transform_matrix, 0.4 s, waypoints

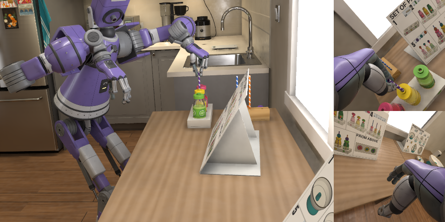R 405 -289 227, -1 0 -100, 97 -24 -1, 67, tips 15 6 125, 24 88 126, 7 88 125, -10 40 66. L 437 214 219, 0 0 -100, -99 -16 0, 0, tips 15 -34 124, 17 -52 126, 6 -46 62, -11 -43 56. Base. Camera 1312 -1229 548, -57 77 -28, 81 58 -6
right matrix: 0.237 0.972 -0.007 0.405 0.972 -0.237 0.003 -0.289 0.001 -0.008 -1.000 0.227; gripper: 0.067; thumb: 0.015 0.006 0.125; index: 0.024 0.088 0.126; middle: 0.007 0.088 0.125; ring: -0.010 0.040 0.066
left matrix: 0.165 -0.986 -0.002 0.437 -0.986 -0.165 -0.002 0.214 0.002 0.002 -1.000 0.219; gripper: 0.000; thumb: 0.015 -0.034 0.124; index: 0.017 -0.052 0.126; middle: 0.006 -0.046 0.062; ring: -0.011 -0.043 0.056
base: 0.000 0.000 0.000

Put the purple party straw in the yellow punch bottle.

right matrix: 0.237 0.972 -0.007 0.405 0.972 -0.237 0.003 -0.289 0.002 -0.008 -1.000 0.227
left matrix: 0.164 -0.986 -0.001 0.436 -0.986 -0.164 -0.002 0.214 0.002 0.002 -1.000 0.208; thumb: 0.017 -0.047 0.121; index: 0.017 -0.047 0.123
